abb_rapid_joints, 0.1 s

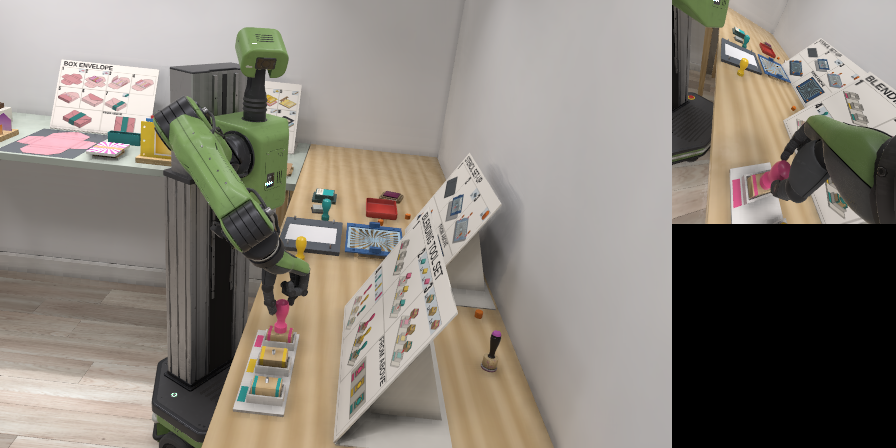R joints -40 133 71 73 68, 492 -400 97, 0 0 -100, 15 99 0, 18, tips 14 24 124, 16 70 125, 7 43 72, -10 41 64. Torso joints 515. Base. Camera 1076 -1162 675, -49 78 -39, 82 56 10
MoveAbsJ [-39.8,132.8,71.3,73.4,68.4], vmax, fine, tool0;
g_MoveTo 18.2;
Set_thumb [14.4,23.7,124.5];
Set_index [16.3,70.5,125.1];
Set_middle [6.8,43.4,71.9];
Set_ring [-10.0,40.6,63.6];
Set_torso [514.8];
Set_base [0.0,0.0,0.0];

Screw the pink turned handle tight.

g_MoveTo 10.5;
Set_thumb [-2.6,30.7,124.4];
Set_index [32.3,63.5,125.1];
Set_middle [6.7,43.4,72.0];
Set_ring [-9.9,40.6,63.7];
